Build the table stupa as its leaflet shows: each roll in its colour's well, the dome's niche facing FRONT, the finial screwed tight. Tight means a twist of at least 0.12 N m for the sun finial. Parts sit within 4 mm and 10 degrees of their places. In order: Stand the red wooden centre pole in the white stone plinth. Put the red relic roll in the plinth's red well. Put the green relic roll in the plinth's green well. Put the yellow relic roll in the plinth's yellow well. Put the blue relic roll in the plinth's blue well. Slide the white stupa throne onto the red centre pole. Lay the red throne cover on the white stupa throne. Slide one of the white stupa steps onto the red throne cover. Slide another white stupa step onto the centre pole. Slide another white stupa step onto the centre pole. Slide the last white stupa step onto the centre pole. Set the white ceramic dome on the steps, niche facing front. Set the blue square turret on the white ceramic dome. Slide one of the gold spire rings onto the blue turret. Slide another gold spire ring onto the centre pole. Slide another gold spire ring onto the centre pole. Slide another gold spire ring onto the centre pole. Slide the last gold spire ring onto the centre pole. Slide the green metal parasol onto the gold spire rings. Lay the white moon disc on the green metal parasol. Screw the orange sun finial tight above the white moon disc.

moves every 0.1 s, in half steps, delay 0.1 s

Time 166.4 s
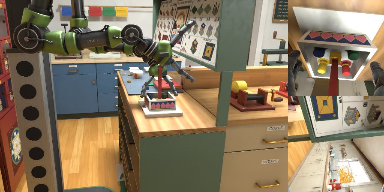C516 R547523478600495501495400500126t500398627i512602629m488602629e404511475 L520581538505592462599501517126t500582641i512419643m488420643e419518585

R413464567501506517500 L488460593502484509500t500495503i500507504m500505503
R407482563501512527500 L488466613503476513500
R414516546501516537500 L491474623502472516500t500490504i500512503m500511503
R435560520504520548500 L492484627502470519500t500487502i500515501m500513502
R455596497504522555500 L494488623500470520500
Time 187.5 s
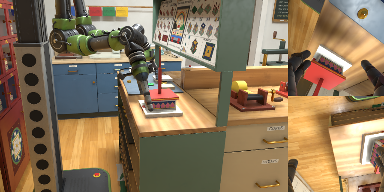C516 R505568475523597509488493599126t500412637i512587638m488587638e416518530 L507569573504595468578516560108t500564645i512438647m488438647e417517626

R424592506515512526500 L519504634512442499500t500503500i500496500m500496500
R435610520514512525500 L518504632512442499500t500509500i500491500m500491500
R442616527513512523500 L518502632512442499500m500494500
R443618531509510515500 L519504629511442501500
R442618532 L519508629511442501500
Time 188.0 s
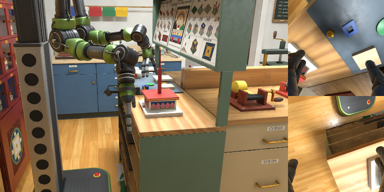C516 R489586475508598519498481598126t500412637i512587638m488587638e414518531 L512570601516597480547511587126t500574645i512427646m488427647e414517630

R437618533 L521512625511442504500
R435614530 L522518624511440504500
R434610536 L525522625511442504500
R435604540 L527526628511444504500
R440590546 L527528628509454505500
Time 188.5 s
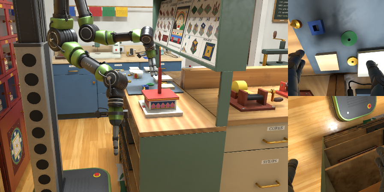C516 R475613483504598521502479598126t500412637i512587638m488587638e411517534 L518574631519598496503504600126t500575645i512426646m488425647e421516631

R444572548 L526528626506464505500
R454552545 L525526615504478502500
R465536537 L523522599
R479520521 L518516577
L513510556
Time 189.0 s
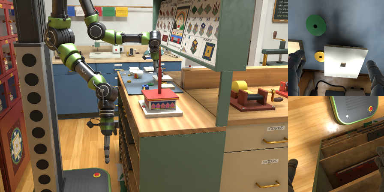C516 R466627492504598521502479598126t500412637i512587638m488587638e407517537 L524579655517598502482501598126t500575645i512426646m488425647e431514635

L507506532
hold
hold
hold
hold
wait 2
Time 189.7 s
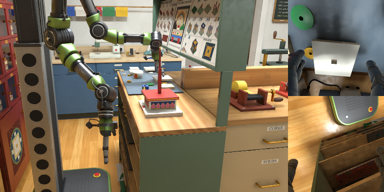C516 R465627493504598521502479598126t500412637i512587638m488587638e406517537 L526581660517598503482500598126t500575645i512426646m488425647e434513637

R500500500 L498500497
hold
R499500498
R499500498
hold
L498498501
